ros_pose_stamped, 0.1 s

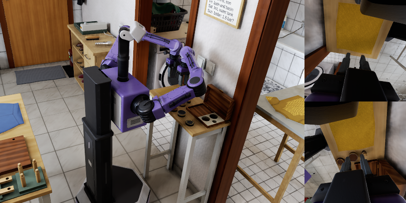R 483 -31 136, -1 -1 -100, 100 -8 -1, 31. L 496 107 132, 0 0 -100, -100 8 0, 32. Base. Camera -653 -1276 1011, 50 69 -53, 83 -55 8
right_pose: {position: {x: 0.4826, y: -0.0310, z: 0.1361}, orientation: {x: -0.736, y: -0.677, z: 0.005, w: 0.000}}
right_gripper: {position: 0.0307}
left_pose: {position: {x: 0.4964, y: 0.1074, z: 0.1318}, orientation: {x: -0.678, y: 0.735, z: 0.001, w: 0.001}}
left_gripper: {position: 0.0316}
base: {forward: 0.0000, left: 0.0000, turn_left: 0.000}

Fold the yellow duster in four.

right_pose: {position: {x: 0.4895, y: -0.0192, z: 0.0836}, orientation: {x: -0.734, y: -0.679, z: -0.001, w: 0.002}}
right_gripper: {position: 0.0247}
left_pose: {position: {x: 0.4979, y: 0.1117, z: 0.0819}, orientation: {x: -0.680, y: 0.733, z: 0.001, w: 0.002}}
left_gripper: {position: 0.0243}
